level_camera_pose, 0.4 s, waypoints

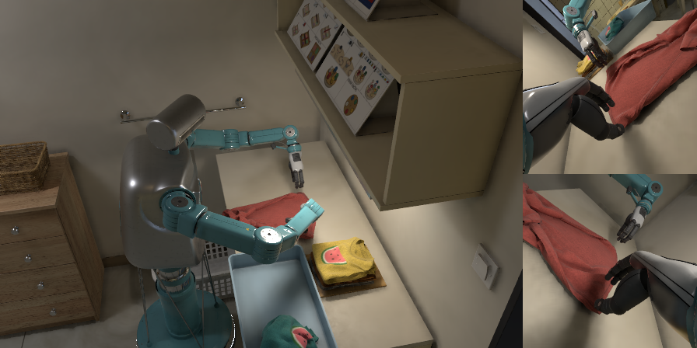R 135 1312 1410, 0 99 11, 4 -11 99, 43, tips 15 18 124, 21 76 126, 4 76 125. L 114 1308 1680, 2 99 -10, -26 10 96, 39, tips 15 -20 124, 21 -74 125, 4 -74 125. Base. Camera 1378, -2 60 80, 100 3 0
R534828602500599511504489599043t500500500i500500500m500500500 L528827670502599490474510596039t500500500i500500500m500500500 B500500500

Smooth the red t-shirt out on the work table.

R533837602500599511504489599043 L528836670502599490474510596040m500501500
